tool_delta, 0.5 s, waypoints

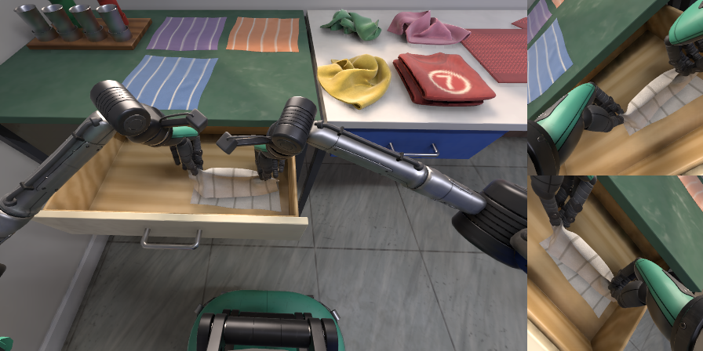R -1 433 261, -1 96 -28, -27 26 93, 0, tips 14 48 121, 21 54 125, 4 53 125, -13 49 122, -27 51 109. L -171 412 277, 3 96 -28, -13 -28 -95, 0, tips 16 -37 126, 23 -51 126, 4 -51 127, -12 -47 122, -28 -49 109. Base. Camera 1151, -1 85 52, 100 1 0

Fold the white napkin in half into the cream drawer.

R504489502506502500500t503512494i499489495m500495497r500500500l499501500 L499505498494505493500t502472488i496516493m501508496r500500500l500500500 B500500500
